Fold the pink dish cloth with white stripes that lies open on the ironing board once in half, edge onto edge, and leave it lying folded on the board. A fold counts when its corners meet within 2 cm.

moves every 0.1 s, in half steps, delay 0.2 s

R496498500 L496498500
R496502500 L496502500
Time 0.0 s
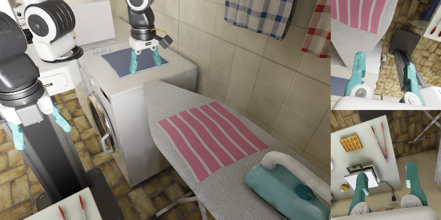C540 R437582323500600500583500556072e374491349 L482582396500600500417500444072e422481408

R496516500e500516500 L496514500e500516500
R498532502e500534500 L498530500e498534500
R498546502e500546500 L498546500e500546500
R498554500e504548498 L498556502e508548498
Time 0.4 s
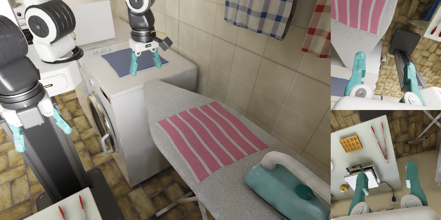C540 R437585323500600500583500556072e374494348 L482586396500600500417500444072e422484408

R496550500e502546500 L496550502e504546498
R496546500e500544500 L496544500e500544500
R496542500e500544500 L496540500e498544500
R496542500e500544500 L496542500e500544500
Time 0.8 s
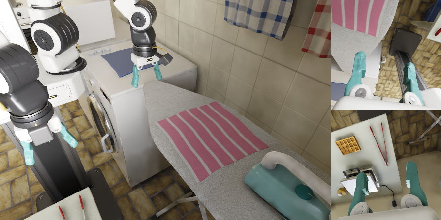C540 R437595323500600500583500556072e374501348 L482595396500600500417500444072e423492407

R498538500e498542500 L498540500e498544500
R498538502e498542502 L498538500e496544502
R496530502e494540502 L496530502e490544502
R496516500e494526502 L496514502e490528502
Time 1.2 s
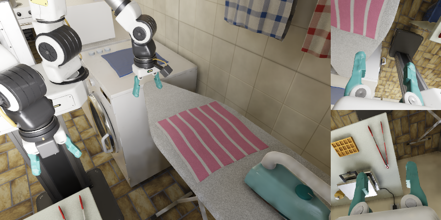C540 R437604323500600500583500556072e374513348 L482605396500600500417500444072e423503407

hold
hold
L498500500
R498500502
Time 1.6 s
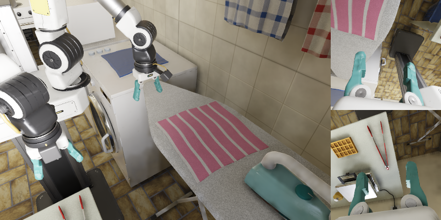C540 R437606323500600500583500556072e373516349 L482607396500600500417500444072e421506408

hold
R498500504500502500460 L498500502500498500460
R502502512504510498460 L504502506500492498460
R510506522508518498460 L514504512500484498460
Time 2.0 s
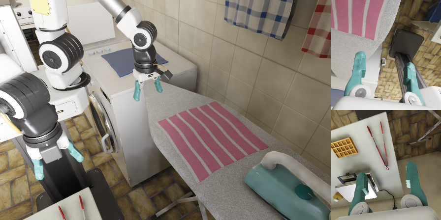C540 R437607323500600500583500556072e374516349 L482607396500600500417500444072e422506408

R518510536510528496500 L528508518500474498500
R526514550514534496460 L540514526498468498462
R533520564516538496479 L550518532498464496500
R539524574516538496500 L556520538500464496500
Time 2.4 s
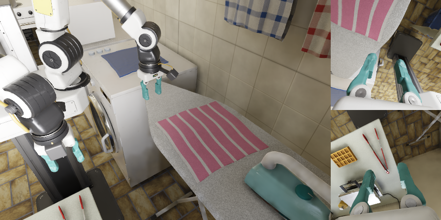C540 R441609330502600507592495540032e376517349 L488609400501600500427500431032e427507407

R541524582514538494500 L562522542500464496500
R543526584514538494500 L564524545500464496500
R545526584516538494500 L564526543500464496500
R545528582516540496500 L566526543500464496500
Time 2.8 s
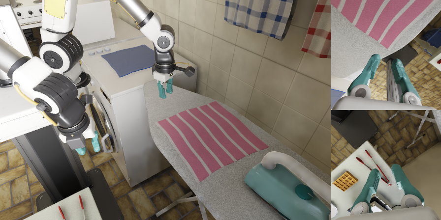C540 R449613344507599515598491516022e380519351 L499614407502600500444501417022e436510407

R545528582516540494500 L566526543500466496500
R545530582516538494500 L564526543500466494500
R547530584516538494500 L564528543500464494500
R547530582514538494500 L564530543500464496500
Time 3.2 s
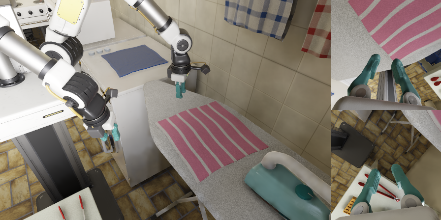C540 R458619361515596523599488488022e386524355 L512619415504600500466501406022e449516408

R547532580514538494500 L564532543500464496500
R549534580516538494500 L564532543500464496500
R549534578516540494500 L562534540500464494500
R547534576514540494500 L562534538500466494500
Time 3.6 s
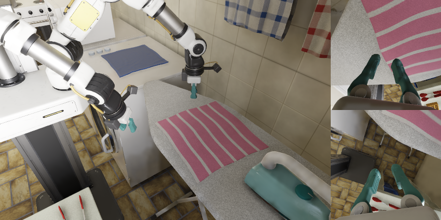C540 R470627379525593528590489458022e393532362 L527627425506600502495502400022e463527410

R545534572514538494500 L558536538500464496500
R543534568514538494500 L554534536498464496500
R540532560516538494500 L548534530498464494500
R536528550516538494500 L540530526500466494500
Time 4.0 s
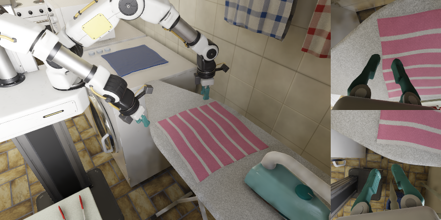C540 R479635394534589529575492434022e399541370 L539635433507600503519501402022e473539412

R528522540514538494500 L532524522500466496500
R522518532512536494500 L524518516500468496500
R516512522510528494500 L516514512500476496500
R510506514506516496500 L508508506500484498500
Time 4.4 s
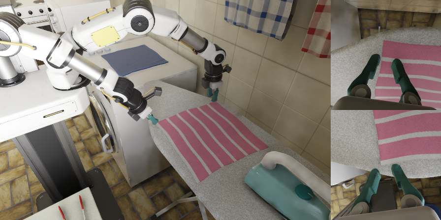C540 R485640402543586528558497418022e400547376 L546640437508600504540500408022e477547413

R502502506504508498500 L502502502
hold
hold
hold
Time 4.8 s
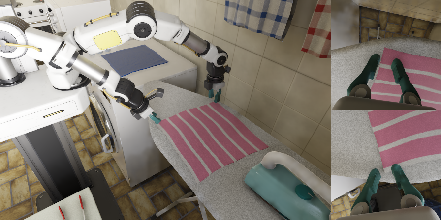C540 R487641405547584527548500412022e401550379 L548642439509599505549500413022e478552413

R498498500
hold
L496496500
hold
L496496500
L496496502
hold
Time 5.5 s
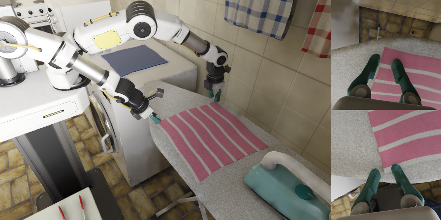C540 R487641405547584527548500412022e401550379 L548642439509599505548500413022e478551413

hold
R500502500 L498502500
R506512504 L502512500500500498500
R512520508498500498500 L504522500
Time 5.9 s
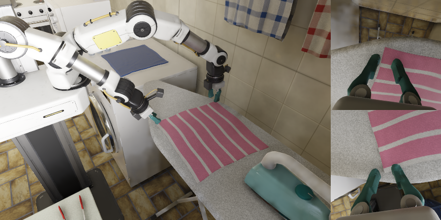C540 R487641405548584527548500412022e401550379 L548642439509599505548500413022e478551414

R514522508 L504524500
R510516508 L502520500
R504510504500502500500 L500512500
R500504502 L498504500
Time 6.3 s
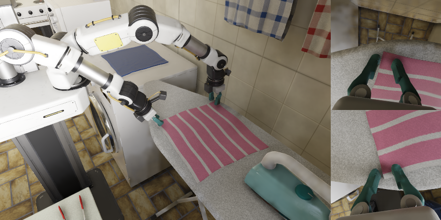C540 R491646407548584526548499412022e402557380 L549647439509599505548500413022e479555414

hold
hold
hold
hold
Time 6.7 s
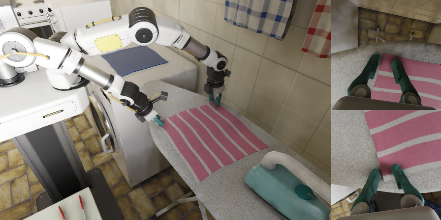C540 R491646407548584525548499412022e402558381 L549647439510599505548499413022e479556414

R498504502
hold
hold
R496504502500498500478 L498504500500502500478
R496506502
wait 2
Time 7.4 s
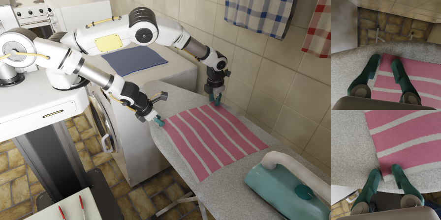C540 R491646407548584525548499412022e402558381 L549647439510599505548499412022e479556415

hold
hold
hold
hold
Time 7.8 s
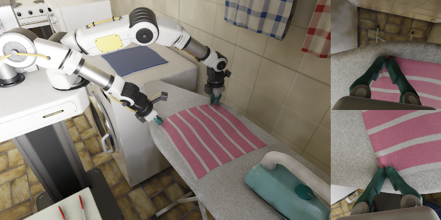C540 R491647407548584525548499412000e402558381 L550647439510599505548499412001e480556415

hold
Le500502518
L496502502e498500528
R496500500 L496500502e496498532
R496480500500502498500 L496480500500500498500e492484528
R498452500498502496500e490468502 L498452500500498496500e484464522
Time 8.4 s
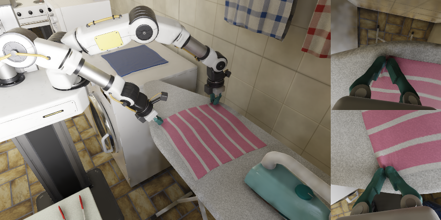C540 R491647407548584526548499412000e402558381 L550647439510599505548499412001e479555417

R498420498494502494500e482448502 L498436500498500494500
R496404498492502492500e474440508 L496456500498500496500
R496426498
R498466500498502496500
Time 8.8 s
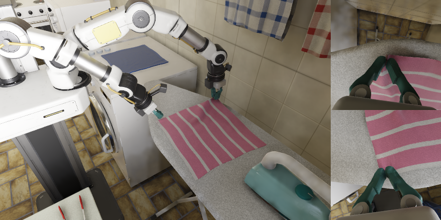C540 R491633406552582522547494412000e399548381 L550638439513599504548497412001e476548421

L498500500
hold
hold
hold
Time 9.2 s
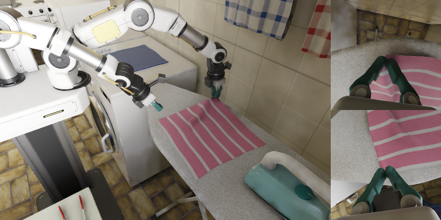C540 R491629406554582521546493411000e397545382 L550639439513599504548497412001e476548421

hold
R496496500
R494496500
hold
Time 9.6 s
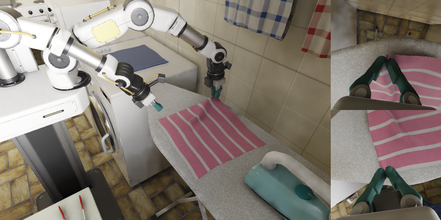C540 R491629406554582521546493411000e397545382 L549638439513599504548497412001e476547421

hold
hold
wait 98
Re506504490
Re508502482
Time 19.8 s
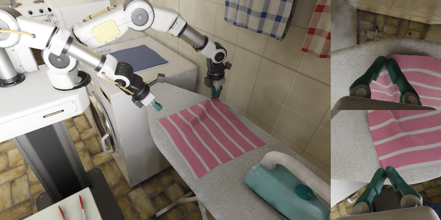C540 R491629406554582521546493411000e397545382 L549638439513599504548497412001e476548421

R498500498500500502524e508504480
R496512504498498508500e510518494
R492528508496496514500e514534506
R492542510494494518500e514546512
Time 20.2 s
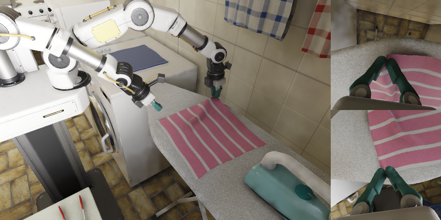C540 R491630407552583521546493412000e399545379 L549638439513599504548497412001e476548421

R492548510494494518500e518554508
R492544508492494518500e522558502
R494536502494494518500
R496520500496496512500
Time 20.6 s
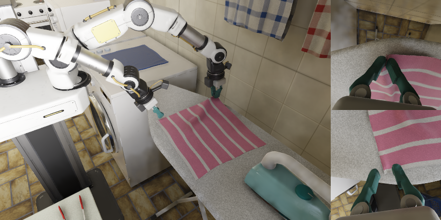C540 R490639409540590519551495414024e402555380 L549639439513599504548497412001e476548421

hold
R496498500
hold
hold
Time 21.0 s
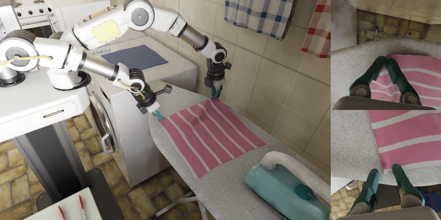C540 R489642409534592517552497415024e403559380 L550639439513599504548497412001e476547421

hold
R498498500
R502508500
R504518500
R506522500
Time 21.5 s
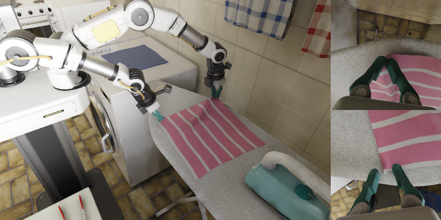C540 R490642409535592518552497415024e403559380 L549638439513599504548497412001e476547421

R506520502502498498500
R504516502
R500510502
hold
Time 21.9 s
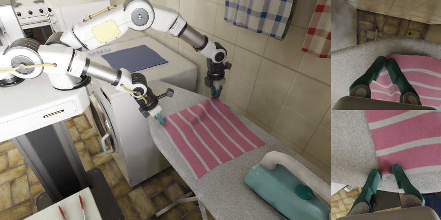C540 R491647409535592519553497415024e404565379 L549638439513599504548497412001e476547421

R498506500
hold
R498504500
hold
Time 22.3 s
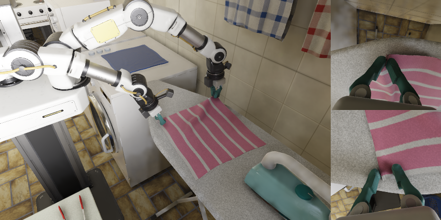C540 R491647409535592519553497415024e404566379 L549638439513599504548497412001e476548421

hold
hold
hold
R498506500500500500476
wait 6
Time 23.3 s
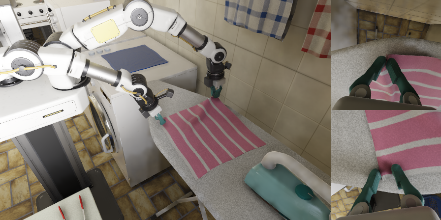C540 R492647409535592518553497415014e404566379 L549638439513599504548497412001e476548421

hold
hold
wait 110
R494476500504500494500 L498478500498500494500
R494448500510500488500 L498456498496500488500
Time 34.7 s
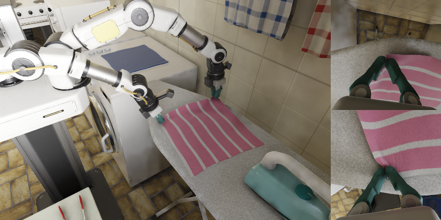C540 R492647409535592519553497415001e405566379 L549638439513599504548497412001e476548421

R496414498512500482500 L498434496494498484500
R496400496512500482500 L498424496494498480500
R496392494514500484500 L500418496494498478500
R496396492514500484500 L500422494492498480500
